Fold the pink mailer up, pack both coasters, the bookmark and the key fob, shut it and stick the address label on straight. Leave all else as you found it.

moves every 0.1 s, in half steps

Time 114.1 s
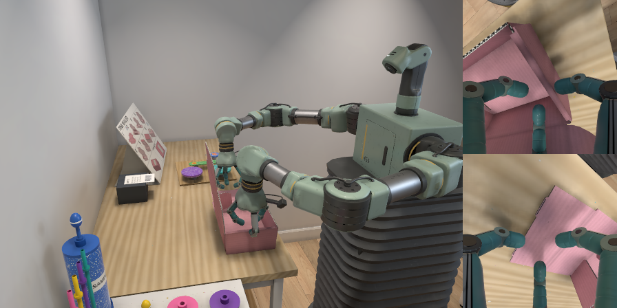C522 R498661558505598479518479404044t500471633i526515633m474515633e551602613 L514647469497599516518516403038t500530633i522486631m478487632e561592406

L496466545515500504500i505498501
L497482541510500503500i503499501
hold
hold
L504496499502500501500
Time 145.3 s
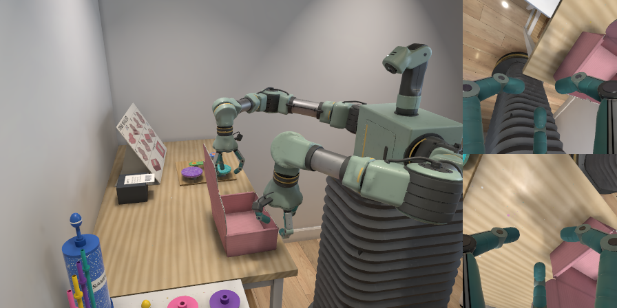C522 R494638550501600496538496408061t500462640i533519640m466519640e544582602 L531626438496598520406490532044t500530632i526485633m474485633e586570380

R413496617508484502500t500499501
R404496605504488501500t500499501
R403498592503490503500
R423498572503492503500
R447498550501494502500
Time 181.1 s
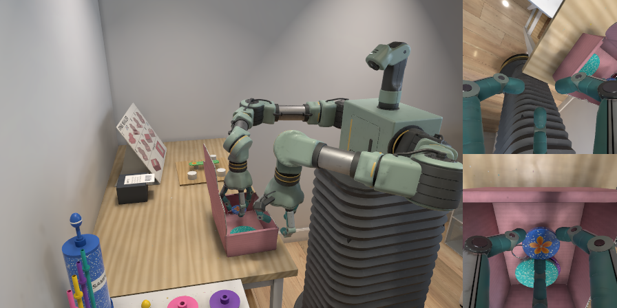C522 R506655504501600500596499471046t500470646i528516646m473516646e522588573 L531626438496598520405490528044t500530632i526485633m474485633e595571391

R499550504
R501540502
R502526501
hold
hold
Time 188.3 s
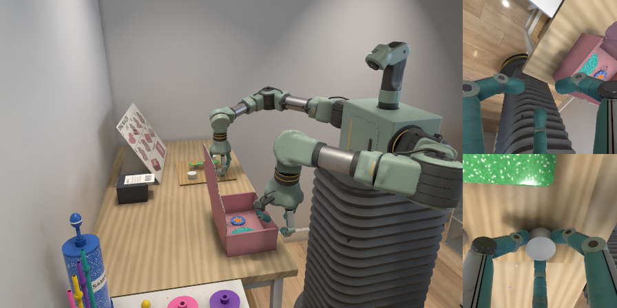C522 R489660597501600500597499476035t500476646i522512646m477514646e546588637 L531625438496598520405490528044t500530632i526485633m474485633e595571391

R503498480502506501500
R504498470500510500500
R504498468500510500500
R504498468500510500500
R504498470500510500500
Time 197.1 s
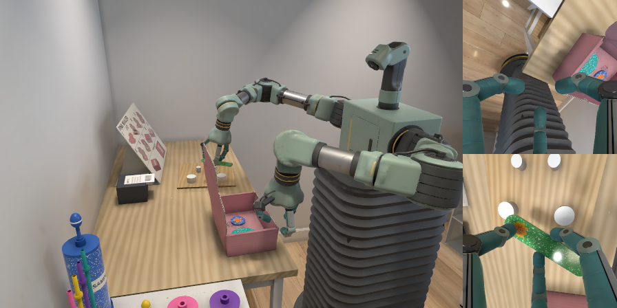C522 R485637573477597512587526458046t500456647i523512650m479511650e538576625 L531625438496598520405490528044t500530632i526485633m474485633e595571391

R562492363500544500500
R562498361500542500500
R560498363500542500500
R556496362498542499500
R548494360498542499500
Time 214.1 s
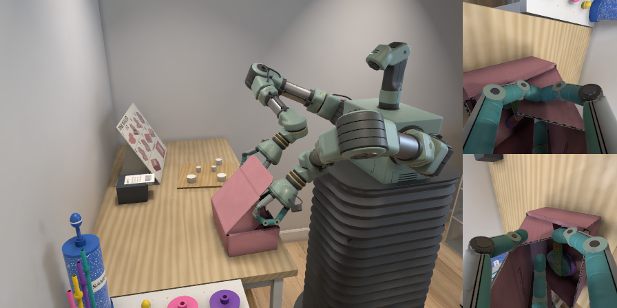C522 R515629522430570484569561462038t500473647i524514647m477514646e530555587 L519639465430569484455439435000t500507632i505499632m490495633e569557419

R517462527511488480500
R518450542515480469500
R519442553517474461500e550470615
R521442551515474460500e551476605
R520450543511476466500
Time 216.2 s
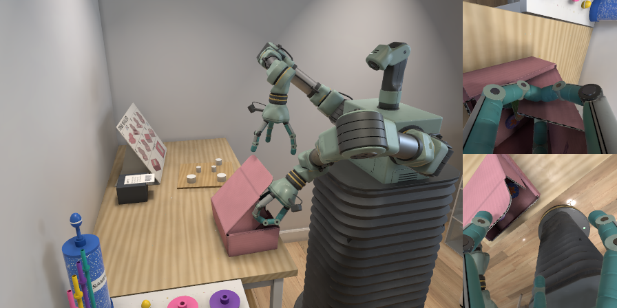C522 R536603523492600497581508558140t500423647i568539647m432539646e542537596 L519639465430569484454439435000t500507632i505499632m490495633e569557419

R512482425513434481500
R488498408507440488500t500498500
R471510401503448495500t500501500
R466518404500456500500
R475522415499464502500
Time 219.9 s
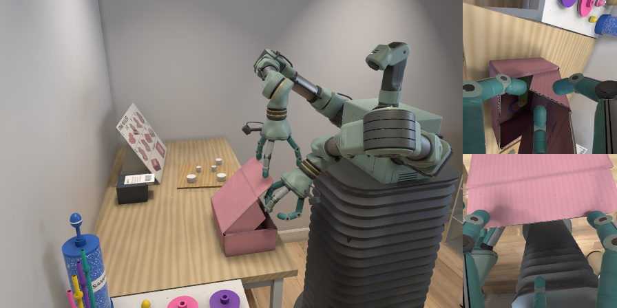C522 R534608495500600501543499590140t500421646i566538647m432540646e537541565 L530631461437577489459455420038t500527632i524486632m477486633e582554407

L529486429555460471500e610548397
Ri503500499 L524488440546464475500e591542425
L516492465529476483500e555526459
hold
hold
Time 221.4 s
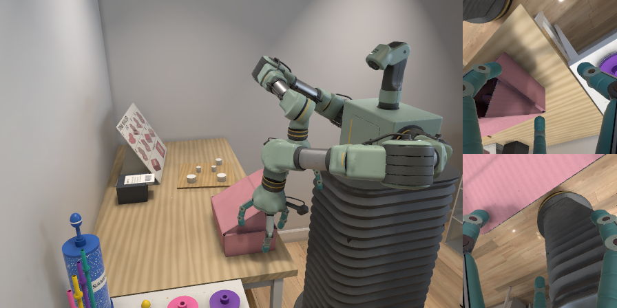C522 R550622491499600500577500563142t500420646i569540646m432540646e535546557 L522637447487599511503512401110t500563647i555468646m445468647e585565399

R566572470501574498500t500501501 L465540532509468473500t500502500
R553568471501566498500 L479528525504480485500
R538560475501554498500
R523540485500534500500t500503501
R512518495
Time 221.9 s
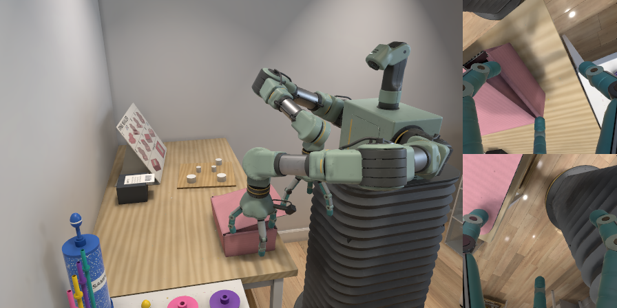C522 R560637484500600501598500521142t500419646i568539646m432540646e535554545 L517643451498599514519514403114t500565647i556467646m444467647e576569405

Rt500504501
hold
hold
hold
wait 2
L499496502
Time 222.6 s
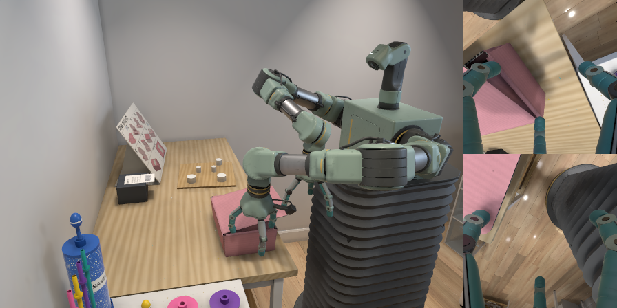C522 R560637484500600501598500520142t500421647i568539646m432540646e535554545 L517643451497599514519514403114t500565647i556467646m444467647e576569405

hold
hold
hold
L501504511500498500500
L502510517
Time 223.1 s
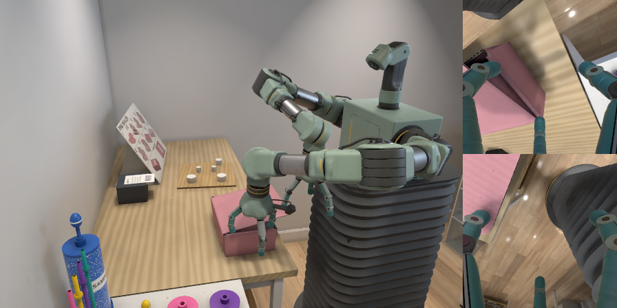C522 R560637484500600501598500520142t500421647i568539646m432540646e535555545 L517643452497599514519514403114t500565647i556467646m444468647e576569405

L502520517
L502524509
L501528504
Rt500501500 L501528502
hold
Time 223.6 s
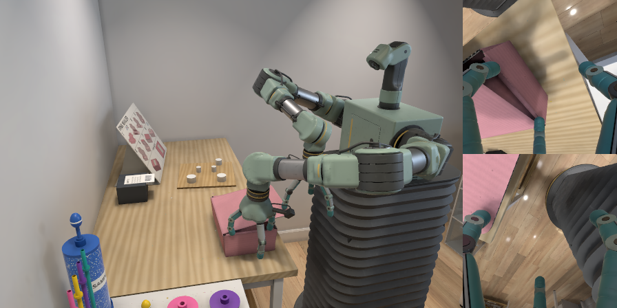C522 R561637484500600501598500521142t500422647i568539646m432540646e535555545 L516647453496599515520516403114t500565647i557467646m444467646e575572406

R499500502 L503524503
Li500501501m499501500
Lm499501501
L503522503i500501502
R499502502 Lm498502501
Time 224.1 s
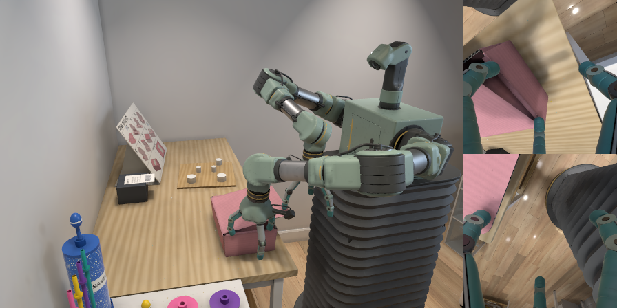C522 R561637484500600501598500520141t500422647i568539646m432540646e534555545 L516647453496599517520517403114t500565647i557467646m445467646e575572405

R501514502t500499500
R504528501 Li499502502
R506536502 Lm497502501
R504538501
R505544503
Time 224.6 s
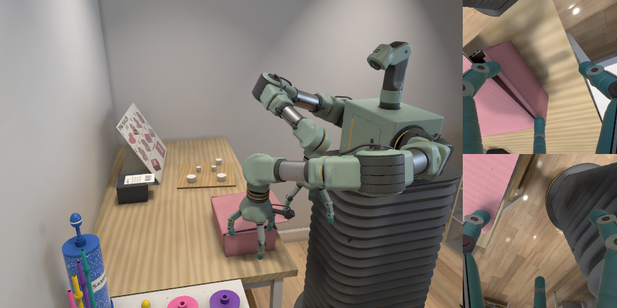C522 R561643484500600501598500520142t500421647i568539646m432540646e534558543 L516647453496598517519518403114t500565647i556467647m444467646e575573405

R505550503 Lm497502501
R506556502
R504558501t500501501
R499558502 Li500501501m497502501
R495552503t500506503
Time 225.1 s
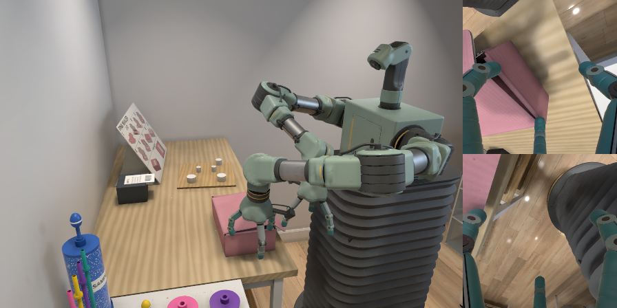C522 R562653484498600500598502520142t500417646i568539646m432540646e533565540 L516647454496598517519517403113t500565647i556468647m444468647e575573405

R489532501t500506502 Li501501501m497501501
R482508499
R476486498
R470474496t500496498
R468464496t500492497 Lm496502500
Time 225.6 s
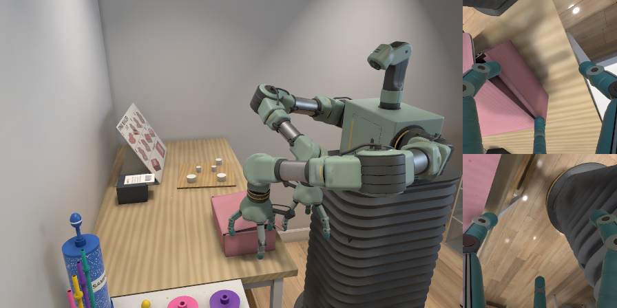C522 R559655484500600501598500521135t500431649i568539646m432540646e531568541 L516647453496598517519518403114t500565647i556467647m444467647e575573405

R468458496t500489497
R470452496t500486496 Li501502501
R470452496t500486496 Lm495502500
R472454497t500488495
R472460497t500490496
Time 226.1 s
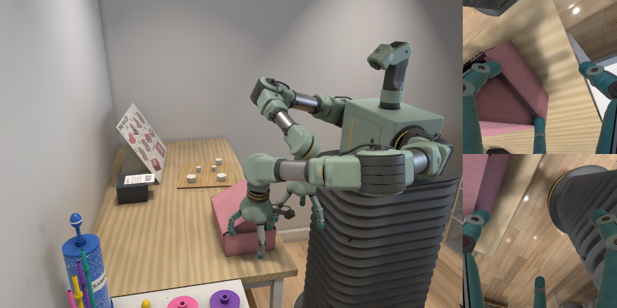C522 R554647483500600501598499521142t500421647i568539646m432540646e532562544 L516647453496598517519518403114t500565647i556467647m444468647e575573405

R468468496 Lm495501499
R462476494
R458482493
R460486493t500497499 Li502502500
R472488497t500498499
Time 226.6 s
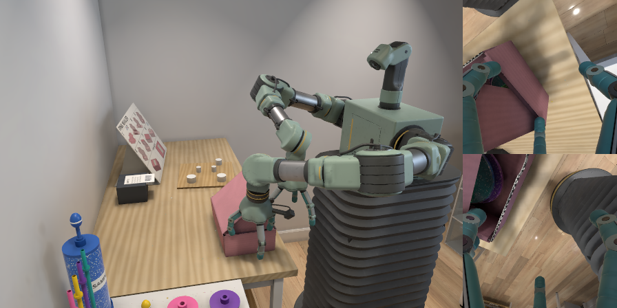C522 R546642481500600501598500520142t500417645i568539646m432540646e532560545 L516647454497598517519518403114t500565647i556467647m444467646e575573405

R490488499t500499500
R517482507t500499500 Lm495501501
R541474511t500499500
R558458516t500499500 Lm494501501
R562442517t500500499
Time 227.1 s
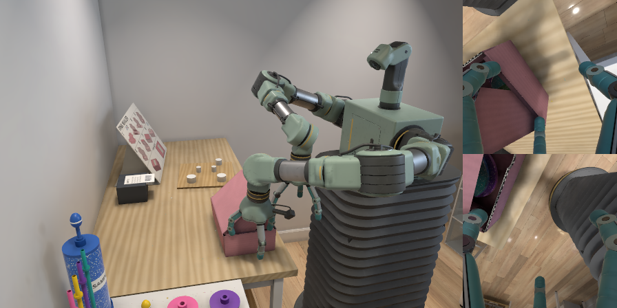C522 R553637482500600501598500521142t500418646i568539646m432540646e533557546 L516647454496598517520517403114t500565647i557467646m444467647e575573405

R550428515t500501500
R532424513 Li501502501
R513430506t500502501
R501444502
R498464499 Li501502502
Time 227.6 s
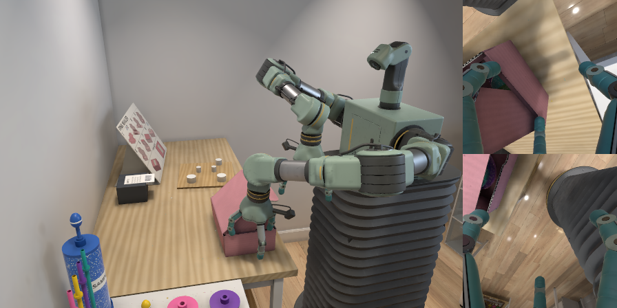C522 R558623484500600501598500520142t500420646i568539646m432540646e537547548 L516647454496598517520517403114t500565647i556467646m444467647e575573405

Lm493501500
hold
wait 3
R499500504
R497500505
hold
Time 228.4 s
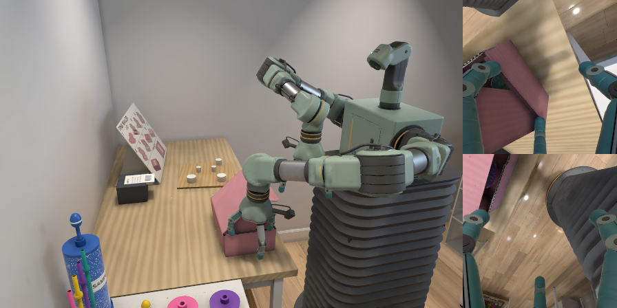C522 R558621484500600501598500520142t500420646i568539646m432540646e537546549 L516647453496598517520518404114t500565647i556467647m443467647e575573405

R497498503 Li502502500
Lm495501499
hold
hold
R484492500
R468486497
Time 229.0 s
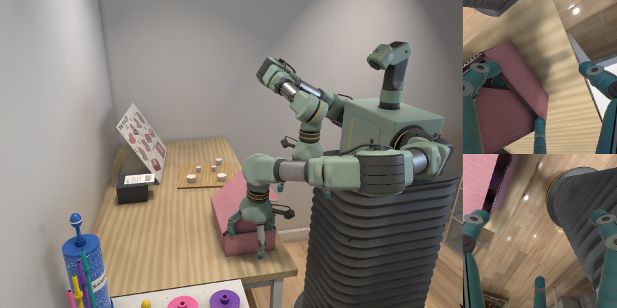C522 R556621484500600501598500521142t500420646i568539646m432540646e537546549 L516647454496598517519518403115t500565647i556467646m443467646e575573405

R458482495
R460484495498498499500
R472500497
R485520500 Lm496501501
R492538500
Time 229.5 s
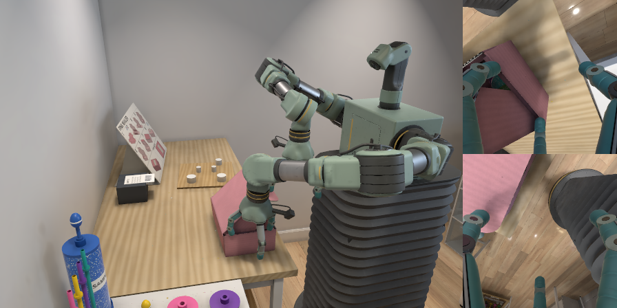C522 R549621483500600500598500521142t500420646i568539646m432540646e537547550 L516647454496598517520517403114t500565647i557467646m443467646e575573405

R492550500 Li502501501
R488558499
R485562500
R487566501
R493564502
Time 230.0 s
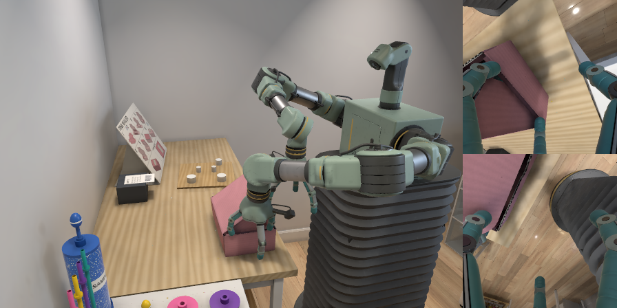C522 R547634482500600500598500521141t500423647i568539646m432540646e533554548 L516647453496598517520517403115t500565647i557467646m443467647e575573405

R499558502
R504548501t500496499 Li502502501m497501500
R506540502 Li502502502
R508534502t500495498
R503522503t500495498
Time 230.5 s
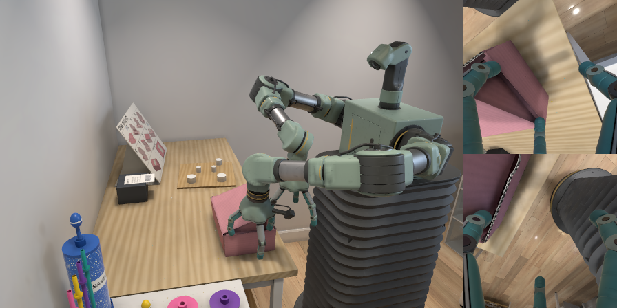C522 R548644482500600500598500521141t500423647i568539646m432540646e531561546 L516647453497598517520518404114t500565647i557467647m443467646e575573405

R505508503t500495498
R513486514
R522464525
R515440535t500496499 Li502502500
R497426541t500501500
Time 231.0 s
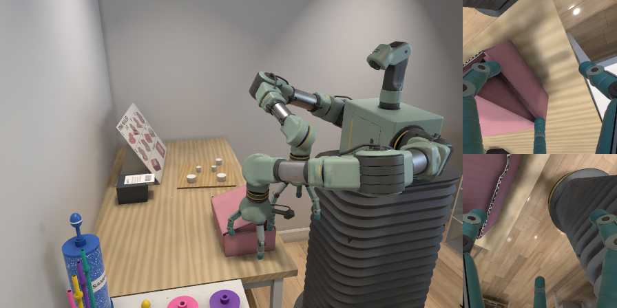C522 R551639486500600500598500521142t500418645i568539646m432540646e532558549 L516647453497598517520518404115t500565647i557467647m443467646e575572405

R465432536t500502501
R445454529t500503501
R448498517 Li501502501m497501501
R469536508e491520502
R489556503
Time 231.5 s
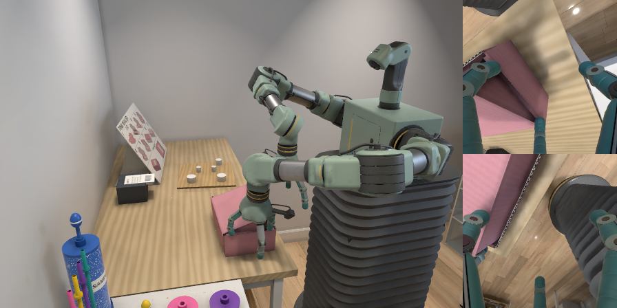C522 R543634491500600500598499521142t500421646i568539646m432540646e531555557 L516647454496598517520517404114t500565647i557468647m443467647e575573405

R498558501
R499554502
R498548501 L504520501
R498530501 L506496493
R499510502 L513470481490504497500m498502500
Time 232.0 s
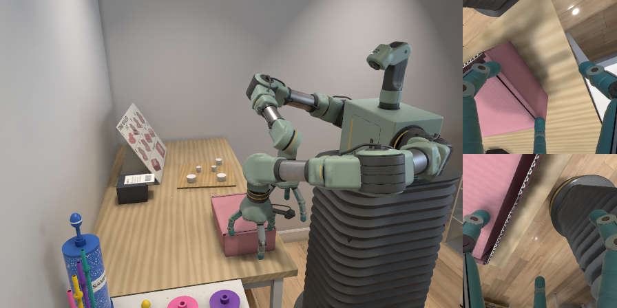C522 R542646491500600500598500521142t500421647i568539646m432540646e529561555 L517646453497599516520516403116t500565647i557468647m441467647e575572405

R501476502 L532442465488514499500
R502446509500498500500t500499500 L554418454485524500500i499499499m501500500
R496428530498490506500 L573410443483534502500m502499500e561428475
R489424557499480510500 L581410439482540499500
R480430590498470514500 L573420443482538497500
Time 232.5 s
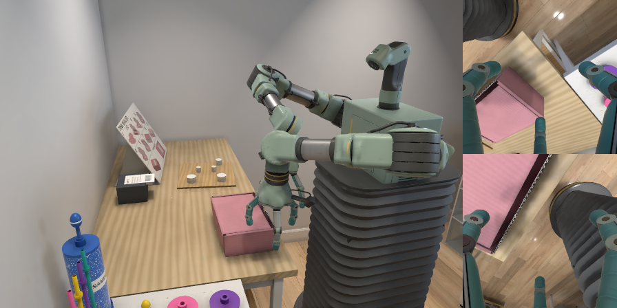C522 R541635495497600500596503526142t500420647i568539646m432540646e531553561 L528631442498600507501507400114t500565647i556468647m442468647e586559400

R474438613499462518500 L562436454486532496500
R468444626501458521500 L538460473490520497500
R469448624503458521500 L518480488
R471452608504464518500
R476460589503472513500
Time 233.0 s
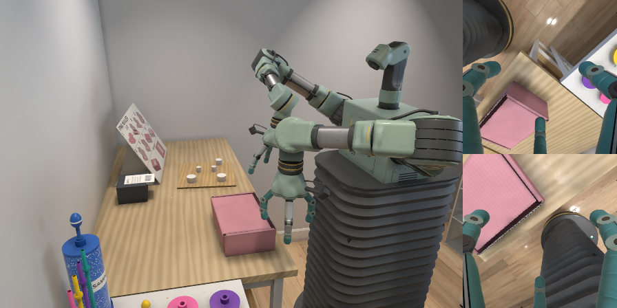C522 R533622522482598497581517556142t500420647i568539646m432540646e536543588 L536623435500600500486500401114t500565647i557468646m443468647e594554397

R485474556502482509500
R495488528
hold
hold
R502498501
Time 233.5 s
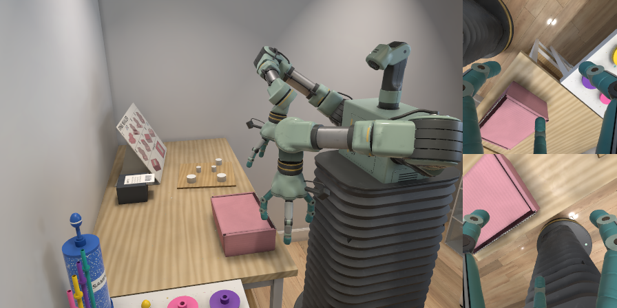C522 R531620527480598496578519560142t500420647i568539646m432540646e539541597 L536623435500600500486500401114t500565647i557468646m443468647e594553397

R497498503t500505500i496498500m504498500 L501498504t500496500i496502500m503501500
R467502516501494504500t500513500i489494500m511494500 L486500521500506500500i495502500m504501500
R430506529502488509500i489494500m511494500 L466502541500510500500t500496500i495502500m504502500
R391508543503482513500t500509500i490494500m510494500 L450504557500514500500i495503500m504502500
R370510552504478516500t500505500i490494500m510494500e502522540 L441506565500516500500t500498500i495503500m504502500
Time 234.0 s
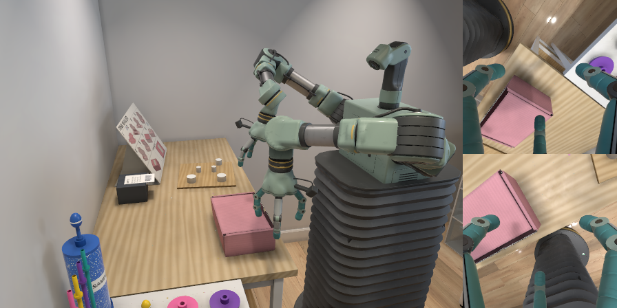C522 R518621531475597496572521566114t500434647i556532647m444532647e539543601 L529624442501600500480500402103t500561647i550471646m448470647e588553402

R358512557506476518500t500504500i489494500m511494500 L439506566499516502500t500498500i495503500m504502500
R358512557507474519500t500505500i490494500m510494500 L442506563499516502500t500497500i495503500m504502500
R358514557507474520500t500507500i490494500m510494500 L448504556501516502500t500497500i495503500m504502500
R360516558507476520500t500508500i490494500m510494500 L456504548502514501500t500496500i495503500m504502500
R362520558508476525500t500509500i490494500m510494500 L471502532t500496500i495503500m504503500
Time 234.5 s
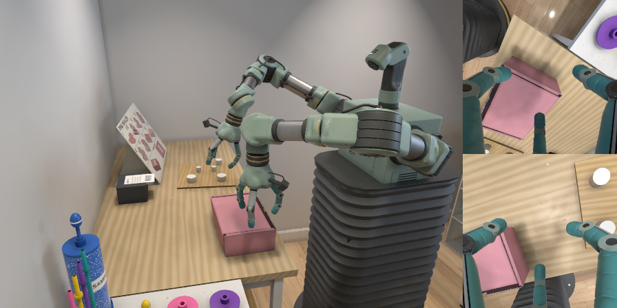C522 R486625544463593494554526580083t500444647i540523647m460523647e538550608 L517626454500600500469500405091t500556646i543475646m453473647e575555413

R366522553508478531500t500509500i490494500m510494500 L488500515499504502500t500496500i496503500m504503500
R372528546507478537500t500509500i490494500m510494500 L499498504t500497500i496503500m504503500
R378532540507480543500t500511500i489494500m510494500e477570515 Lt500496500i496502499m504502500
R382538537507484552500t500512500i491495500m509495500 Lt500495500i496502497m504502500
R387546534507486560500t500512500i495498500m504497500 Lt500495500i494503494m504502500
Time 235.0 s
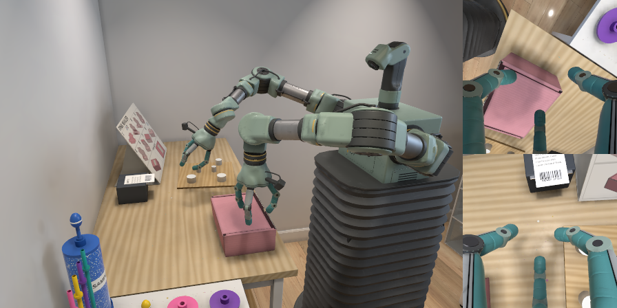C522 R459631553442581493535533588053t500458647i527515647m473516647e535563612 L516626455500600500468500405078t500550646i537478645m458476647e573555415

R392552531504486561500t500513500i497498500m503498500 Lt500495500i495503494m504502499
R400556525505488557500t500504499i495497499m505497499 Lt500495500i496502494m504503497
R415550516504492540500t500511496i483490493m518490493 Lt500495498i496502494m504503496
R436542508502496525500t500503499i498499499m502499499 Lt500495496i496502494m505503494
R463522500t500512497i490494496m510495496 Lt500494494i496502495m505502494
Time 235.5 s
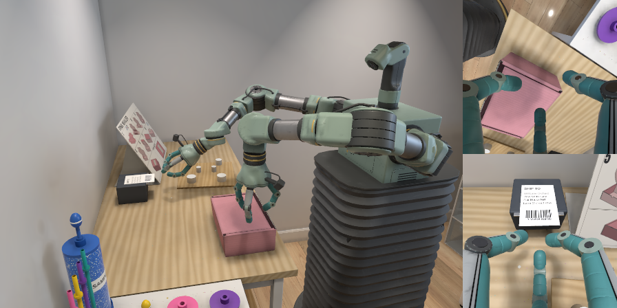C522 R436643559417555490515538591027t500473645i516509644m484509644e531581612 L516626456500600500468500405060t500541644i529483635m466481641e573555415

R486510496t500499502i509505503m491505503 Lt500495494i496502497m504502494
R499498496m493504503 Lt500495494i496502499m504502494
Ri509505503 Lt500496495i496502500m504502494
Lt500497496i496503500m504502496
Lt500497496i496503500m504502498
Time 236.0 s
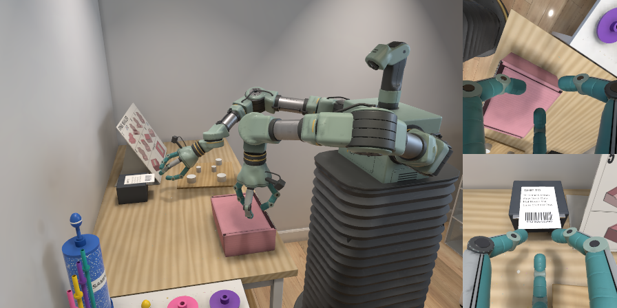C522 R435644559417554490514539591038t500473646i523513646m477513647e530584611 L516626456500600500468500405046t500534635i523486633m473484633e573555415

Lt500497497i495503500m504503500
R505496497 L502498499t500496498i495503500m505503500
R505494495 Lt500496499i495503500m505503500
R505494495 Lt500496500i495503500m505503500
Li495503500m505503500
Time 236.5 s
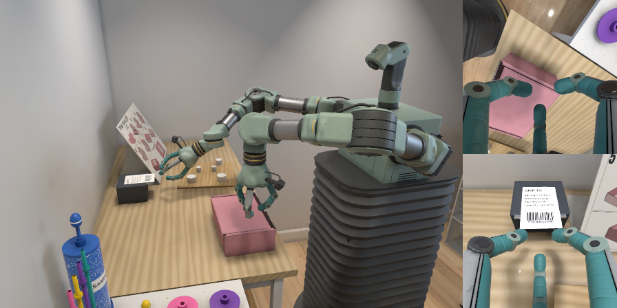C522 R435644558417554490514539591038t500473646i524513646m477513647e530583611 L516626455500600500468500405031t500528633i516491633m479488633e573555415

L502498499t500494500i495503500m505503500
Li495503500m505503500
Lt500494500i495503500m505503500
Lt500495500i495503500m505503500
Lt500495500i495503500m505503500
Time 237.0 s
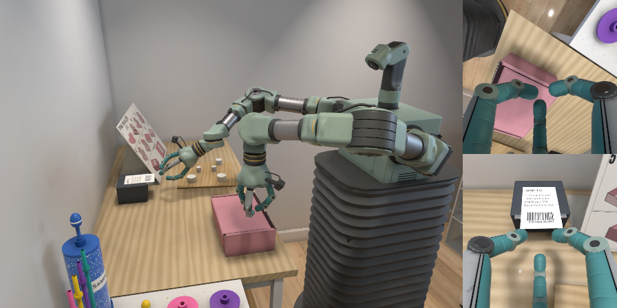C522 R435644558417554490514539591038t500473646i524513646m477513647e530583611 L516626455500600500468500405015t500521633i509495633m487492633e573555415

Lt500495500i495503500m505503500
Lt500495500i495503500m505503500
Lt500495499m505503499
Lt500495500i498501499m505503499
Lt500495500m505503499
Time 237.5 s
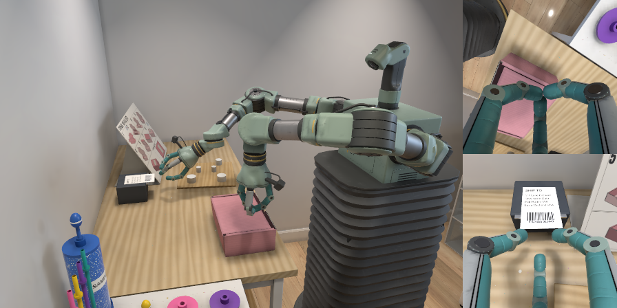C522 R435644558417554490514539591038t500473646i524513646m477513647e530583611 L516626455500600500468500405002t500513633i505498634m492496634e573555415

R490500497 Lt500495500m505502499
R469506494 Lt500495500
R455510492 Lt500495500
R453508491 Lt500494500
R456502492 Lt500497498i494503496m506504496
